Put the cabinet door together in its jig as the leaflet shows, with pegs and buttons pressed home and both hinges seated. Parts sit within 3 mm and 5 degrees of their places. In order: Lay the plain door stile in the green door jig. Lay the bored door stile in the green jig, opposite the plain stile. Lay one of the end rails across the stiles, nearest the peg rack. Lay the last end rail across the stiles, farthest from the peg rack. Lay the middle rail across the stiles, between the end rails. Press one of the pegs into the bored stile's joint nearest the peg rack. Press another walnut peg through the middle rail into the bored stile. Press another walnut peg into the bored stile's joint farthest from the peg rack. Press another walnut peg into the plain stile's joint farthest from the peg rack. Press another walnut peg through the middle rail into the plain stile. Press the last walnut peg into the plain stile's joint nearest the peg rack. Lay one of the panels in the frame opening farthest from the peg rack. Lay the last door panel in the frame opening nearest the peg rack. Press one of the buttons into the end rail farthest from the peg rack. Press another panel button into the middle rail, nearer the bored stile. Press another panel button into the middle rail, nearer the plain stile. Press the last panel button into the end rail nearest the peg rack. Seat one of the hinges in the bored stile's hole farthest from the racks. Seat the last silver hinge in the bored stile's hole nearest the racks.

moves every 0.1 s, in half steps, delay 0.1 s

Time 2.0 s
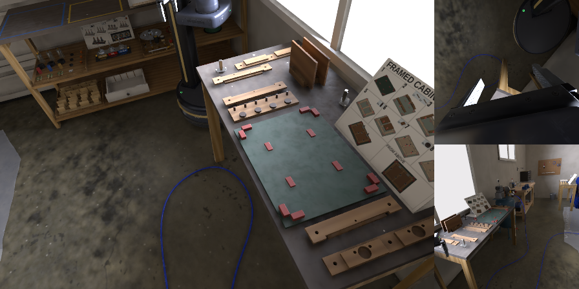C547 R423660632500600500543500590110e455562700

hold
B499499501
B496495503
R500500500 B492491507
B489486511
B485481514
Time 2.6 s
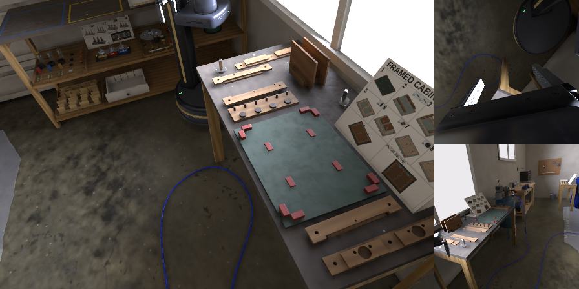C547 R420660630500600500541500591110e452562698

B482476517
B478472520
B475468523
B471464526
B469460529
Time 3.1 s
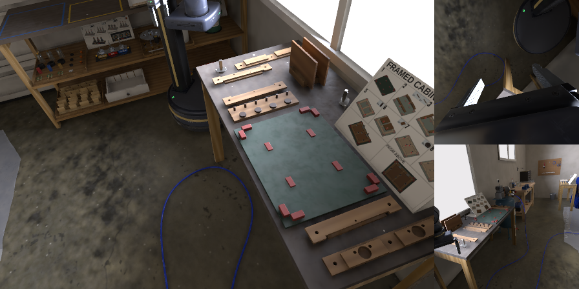C547 R409660616500600500533500594110e436562688

B466456532
B464453534
B462450536
B461449536
B459446538
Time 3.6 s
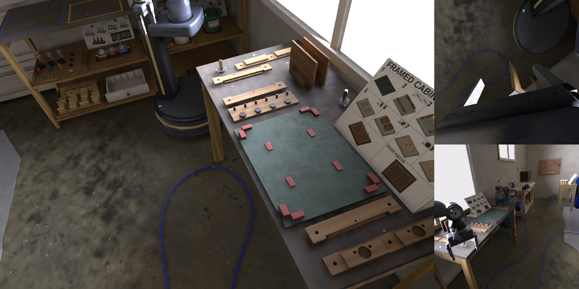C547 R396660596500600500520500598110e413562671

B458444541
B457443541
B457443541
B456441542
B455440543
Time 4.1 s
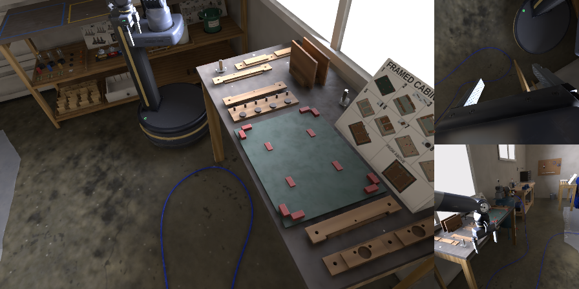C547 R383660568500600500505500600110e389562646

B456442542
B456442542
B456443541
B458444540
B461448537
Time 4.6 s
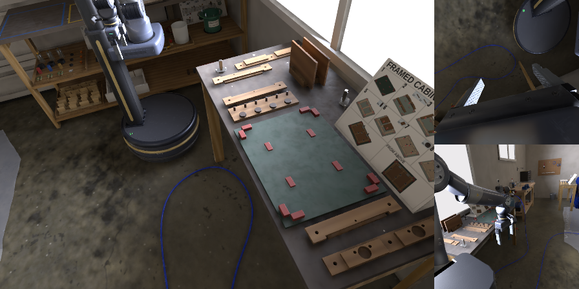C547 R375660543500600500491500600110e369562618

B461449537
B463453534
B465455533
B468458530
B471462527
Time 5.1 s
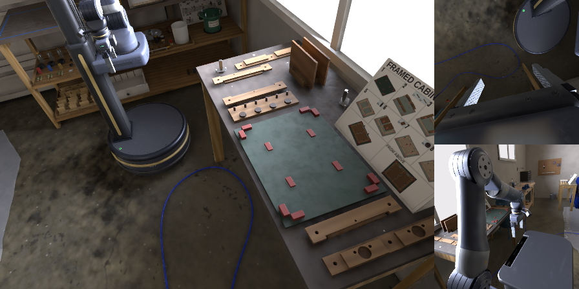C547 R372660519500600500478500598110e356562592

B474466525
B477470522
B480474519
B483479515
B486484512
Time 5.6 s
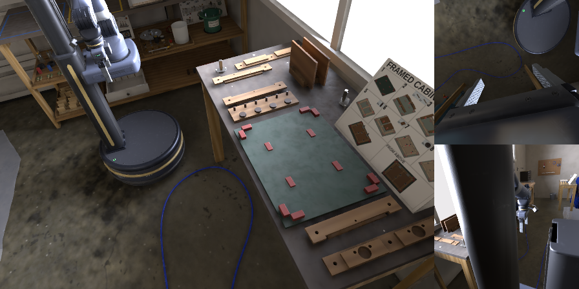C547 R372660503500600500470500595110e350562576

B490488509
B494493505
B498496502
B501495500
B501487500
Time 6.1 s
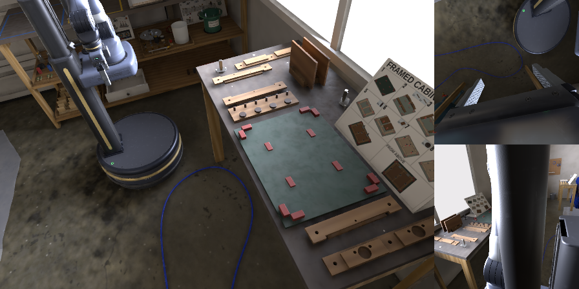C547 R372660500500600500469500595110e349562572

B501478500
B502469500
B503462500
B503455500
B503447500
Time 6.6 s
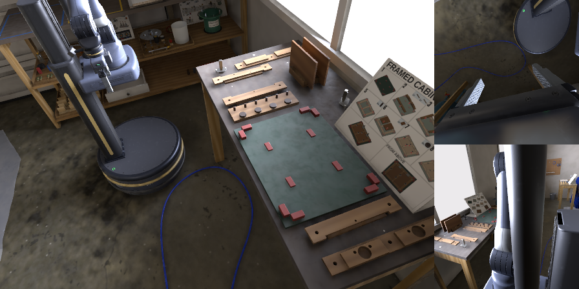C547 R379660484500600500469500595110e355562555

B503443500
B504438500
B504435500
B504432500
B504430499
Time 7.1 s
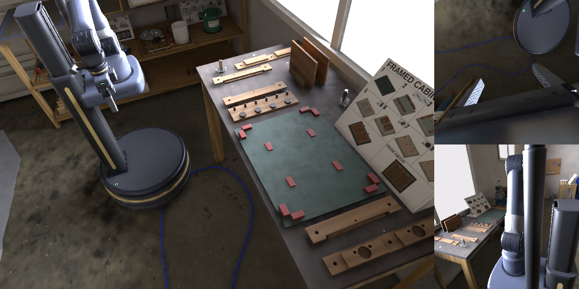C547 R393660448500600500469500595110e368562523

B505430499
B505431500
B504433500
B503437500
B504441500
